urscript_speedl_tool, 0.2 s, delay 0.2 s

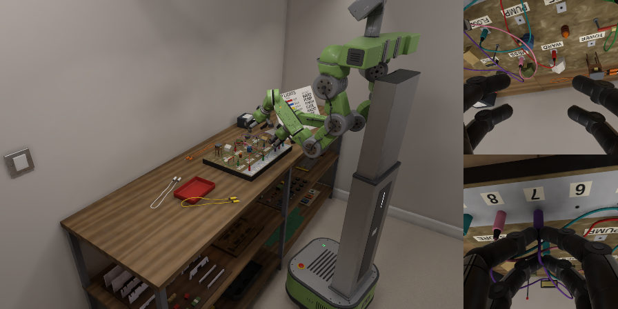R 247 839 1727, -39 83 40, -69 2 -73, 1, tips 18 -10 146, 18 7 145, -18 8 148, -18 -4 148. L 121 694 1639, -32 82 47, -83 0 -56, 60, tips 18 38 139, 18 -38 138, -18 -38 139, -18 38 139. Base. Camera 921, 0 47 89, 100 0 0

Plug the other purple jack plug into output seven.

speedl(in_tool([-0.003, 0.001, -0.002, 0.00, 0.00, 0.00]), a=5) # right
rq_move(255) # right
set_thumb([0.000, 0.000, 0.000]) # right
set_index([0.000, 0.000, 0.000]) # right
set_middle([0.000, 0.000, 0.000]) # right
set_ring([0.000, 0.000, 0.000]) # right
speedl(in_tool([-0.001, 0.001, 0.002, 0.00, 0.00, 0.00]), a=5) # left
rq_move(133) # left
set_thumb([0.000, 0.000, 0.000]) # left
set_index([0.000, 0.000, 0.000]) # left
set_middle([0.000, 0.000, 0.000]) # left
set_ring([0.000, 0.000, 0.000]) # left
set_base([0.000, 0.000, 0.00])
